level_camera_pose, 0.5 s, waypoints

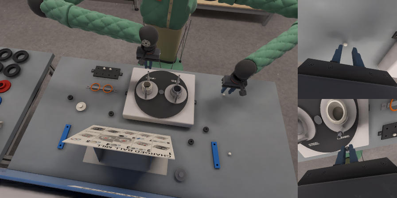R 0 738 568, 0 100 1, -99 0 15, 12. L 444 843 474, 0 100 1, -99 0 14, 30. Base. Camera 903, 0 89 45, 100 0 0
R500685392500600501401500515012 L611711369500600501401500514030 B500500500

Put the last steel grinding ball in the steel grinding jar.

R523678374500600500401500515000 L613715369500600501401500515030
